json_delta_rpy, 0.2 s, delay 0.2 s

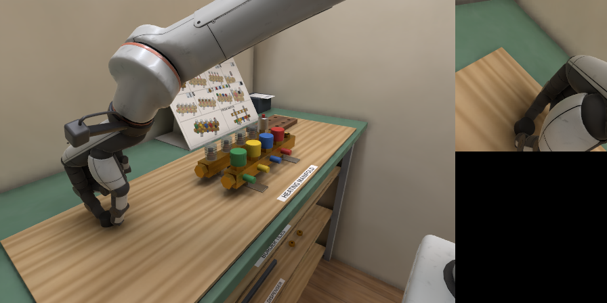R 632 379 33, 0 0 -100, 95 31 0, 10, tips 22 44 176, 22 89 177, 9 62 100, -14 57 89, -30 56 80. Base. Camera 209 499 321, 63 -66 -41, -73 -68 -2

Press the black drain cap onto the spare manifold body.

{"arm": {"position": {"x": -2.4, "y": -17.3, "z": 41.8}, "grip": 0.00, "middle": {"middle_x": 0.1, "middle_y": 0.3, "middle_z": -3.2}, "ring": {"ring_x": 0.1, "ring_y": 1.0, "ring_z": -2.6}, "little": {"little_x": -0.8, "little_y": 0.5, "little_z": -1.3}}}
